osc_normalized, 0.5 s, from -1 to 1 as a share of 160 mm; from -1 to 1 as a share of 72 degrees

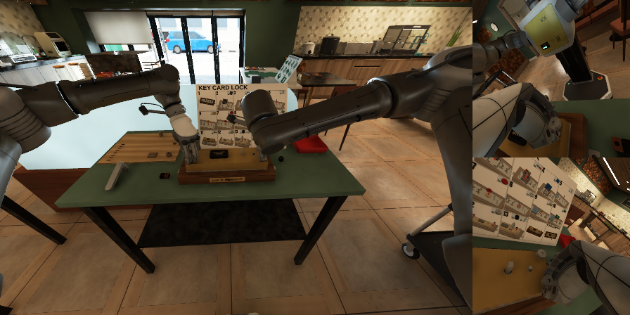R 591 -133 96, 1 1 -100, 78 -63 0, 16, tips 16 33 134, 26 66 136, 7 65 135, -11 47 60. L 595 139 95, 0 -1 -100, 80 60 0, 16, tips 16 -33 134, 26 -67 136, 6 -64 135, -11 -47 60. Base. Camera 142 -6 442, 79 -4 -62, -6 -100 0

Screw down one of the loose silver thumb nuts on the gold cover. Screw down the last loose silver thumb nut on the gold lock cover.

[0.003, 0.000, 0.001, 0.000, 0.000, 0.000, 0.97, 0.000, 0.000, 0.000, 0.000, 0.000, 0.000, 0.001, 0.005, 0.006, 0.000, 0.000, 0.000, -0.002, -0.009, 0.002, -0.005, -0.002, -0.002, 0.98, 0.000, 0.000, -0.005, 0.001, 0.005, -0.007, 0.000, 0.000, 0.000, 0.000, 0.000, 0.000, 0.000, 0.000, 0.000]
